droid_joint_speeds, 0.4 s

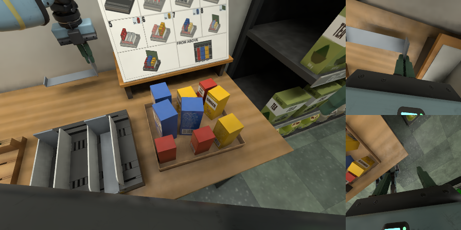R joints 131 70 -81 119 104 -106 52, 411 -341 1033, 0 0 -100, -1 -100 0, 70. L joints 131 35 -108 56 -76 87 -134, 651 350 955, 0 0 -100, 45 -89 0, 3. Torso joints 383. Base. Camera 195 6 1275, 58 5 -81, 8 -100 0

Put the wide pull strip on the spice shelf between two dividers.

[-0.07, 0.01, -0.04, 0.01, -0.05, 0.06, -0.01, 0.36, 0.31, 0.34, 0.04, 0.65, 0.02, 0.24, 0.78, 1.00, 0.023, 0.000, 0.000, 0.000]
